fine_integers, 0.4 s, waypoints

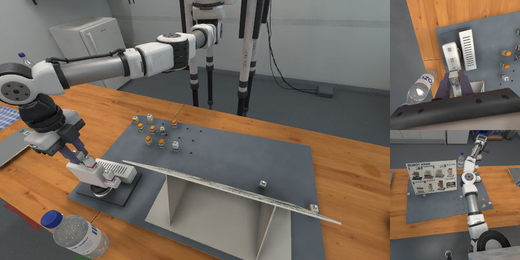R 923 -129 220, 0 -1 -100, -99 -14 0, 21. Base. Camera 1057 318 591, -63 -34 -70, -41 91 -8
92254,-12936,22032,23647,-20595,18,2093,0,0,0

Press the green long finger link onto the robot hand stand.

92187,-13053,21316,23711,-20659,15,6,-1,3,3
